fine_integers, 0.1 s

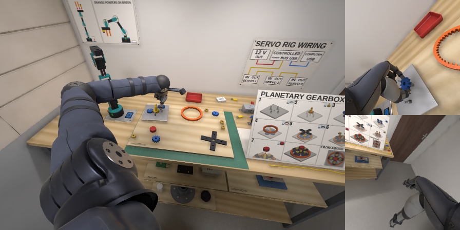R 388 -434 268, 0 0 -100, 100 0 0, 96, tips 15 -12 123, 21 106 124, 4 106 125, -13 107 122, -28 104 102. L 459 624 70, -16 14 -98, -68 -73 0, 18, tips 15 -23 124, 16 -68 125, 7 -45 63, -10 -42 56, -22 -42 51. Base. Head 52 40. Camera 103 67 545, 47 60 -64, 79 -62 0
38799,-43394,26811,-22214,-22212,-2,9600,1494,-1196,12309,2112,10565,12424,395,10618,12530,-1255,10668,12163,-2816,10436,10223,45860,62430,7037,-28379,11189,3046,1808,1503,-2349,12416,1647,-6841,12546,685,-4474,6304,-1007,-4247,5602,-2187,-4175,5093,0,0,0,9053,6963

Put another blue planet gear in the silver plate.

38812,-43399,26803,-22213,-22212,-2,9600,1493,-1192,12310,2112,10562,12425,393,10616,12531,-1256,10666,12164,-2816,10434,10224,45879,62422,6764,-28389,11113,2960,293,1806,-4557,11815,1804,-4695,11894,685,-4476,6295,-1055,-4198,5662,-2150,-4175,5089,2,0,-2,9049,6963
